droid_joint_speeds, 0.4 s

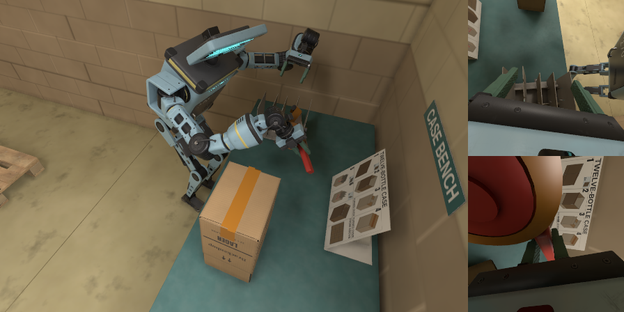R joints 110 25 -49 77 56 -80 -80, 731 -159 308, 64 27 -72, 61 39 69, 22. L joints 107 48 -33 101 116 -103 -28, 471 218 385, 0 -67 -74, -100 0 1, 100. Torso joints 354. Base. Camera 913 -966 1070, -38 59 -72, 82 57 4

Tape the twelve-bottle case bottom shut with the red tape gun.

[-0.17, -0.09, 0.25, -0.31, 0.26, -0.28, 0.91, 1.00, 0.00, 0.00, 0.00, 0.00, 0.00, 0.00, 0.00, 0.09, 0.000, 0.000, 0.000, 0.000]
